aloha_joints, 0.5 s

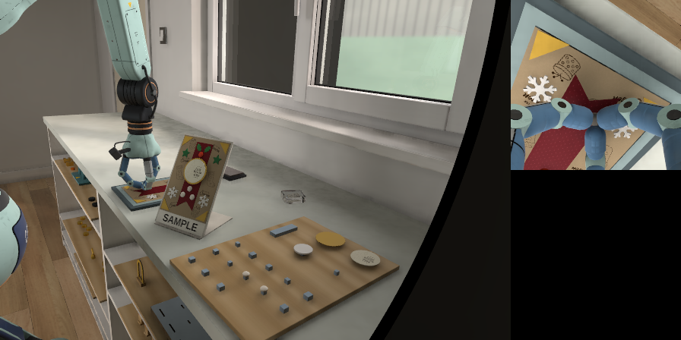R joints -24 34 123 -14 15 -55, 338 164 17, 0 0 -100, -2 100 0, 6, tips 0 -12 133, 9 5 133, -10 5 132. Torso joints 258. Base. Camera 60 -740 373, 55 78 -31, 83 -56 4
[-0.412, 0.595, 2.154, -0.240, 0.257, -0.953, 0.04, 0.000, -0.012, 0.133, 0.009, 0.005, 0.133, -0.010, 0.005, 0.132, 0.258, 0.000, 0.000, 0.000]

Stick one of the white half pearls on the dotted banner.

[-0.413, 0.609, 2.146, -0.244, 0.251, -0.947, 0.00, 0.000, -0.009, 0.132, 0.006, 0.003, 0.131, -0.007, 0.004, 0.130, 0.258, 0.000, 0.000, 0.000]
